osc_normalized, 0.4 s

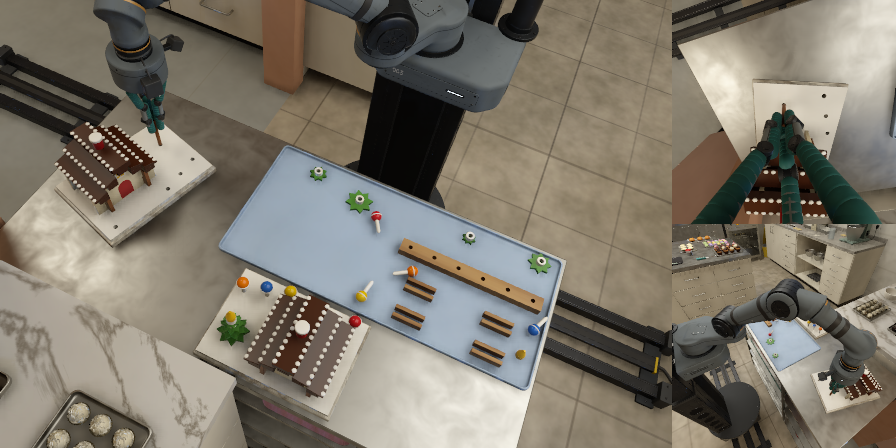R 481 -429 92, 0 -1 -100, -48 88 -1, 6. Base. Camera 1061 177 1008, -50 -16 -85, -43 90 8

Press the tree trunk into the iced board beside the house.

[-0.003, 0.003, -0.059, 0.000, 0.000, 0.000, 1.00, 0.000, 0.000, 0.000]
